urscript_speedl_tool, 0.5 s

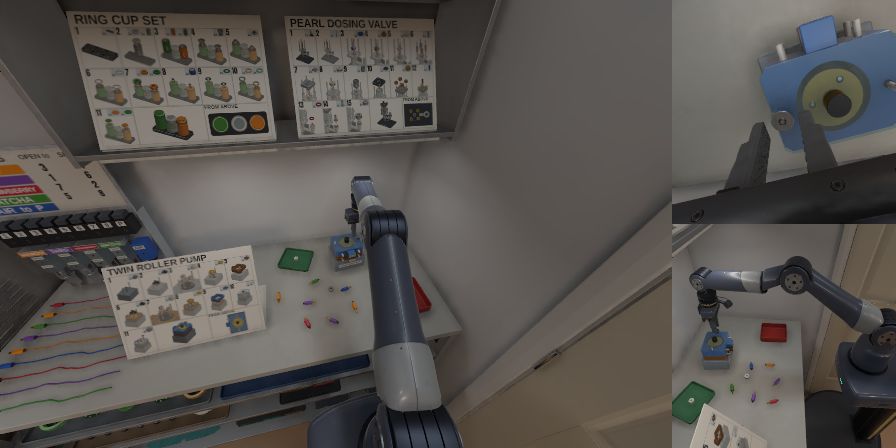R 95 621 724, 0 100 -1, -96 0 -29, 29. Base. Camera 774, 0 62 78, 100 0 0

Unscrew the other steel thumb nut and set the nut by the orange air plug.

speedl(in_tool([-0.001, 0.000, 0.033, 0.00, 0.00, 0.00]), a=5)
rq_move(187)
set_base([0.000, 0.000, 0.000])
